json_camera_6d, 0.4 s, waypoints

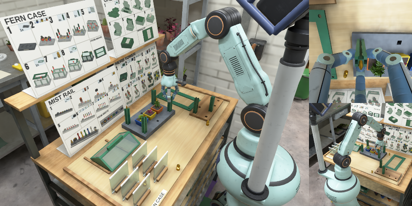R 85 -26 1249, 5 85 53, -91 25 -32, 15, tips 0 -17 147, 15 10 147, -10 6 146. Base. Camera 810, 0 -82 -57
{"arm": {"position": [0.085, -0.026, 1.249], "rotation": [0.403, 0.469, -0.786, -0.914, 0.252, -0.318], "gripper": 0.015, "thumb": [0.000, -0.017, 0.147], "index": [0.015, 0.010, 0.147], "middle": [-0.010, 0.006, 0.146]}, "base": [0.000, 0.000, 0.000]}

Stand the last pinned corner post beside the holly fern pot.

{"arm": {"position": [0.085, -0.026, 1.249], "rotation": [0.403, 0.469, -0.786, -0.914, 0.252, -0.318], "gripper": 0.038, "thumb": [0.000, -0.030, 0.146], "index": [0.026, 0.016, 0.147], "middle": [-0.023, 0.014, 0.146]}, "base": [0.000, 0.000, 0.000]}
